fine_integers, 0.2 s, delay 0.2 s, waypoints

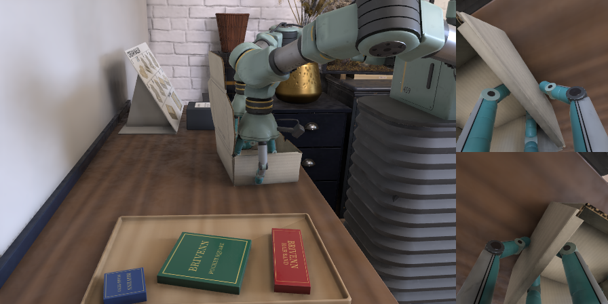R 541 -90 21, 0 0 -100, -6 100 0, 4, tips 0 -11 144, 5 8 142, -5 9 141. L 541 130 22, 0 -1 -100, -9 100 -1, 34, tips 0 22 146, 20 -15 149, -22 -15 148. Base. Camera 681 941 370, -8 -94 -34, -100 9 1
54128,-9048,2092,-872,31389,-12,449,0,-1112,14420,547,810,14162,-474,862,14097,54148,12963,2246,1479,-31373,107,3375,0,2247,14628,2028,-1550,14879,-2173,-1540,14790,0,0,0

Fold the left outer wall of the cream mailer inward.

54167,-9248,2019,-832,31392,-32,788,0,949,13106,-1265,-716,12547,1124,-682,12596,54275,13156,2125,1528,-31393,68,1333,0,1347,14328,528,-250,14079,-773,-440,14090,3,16,7
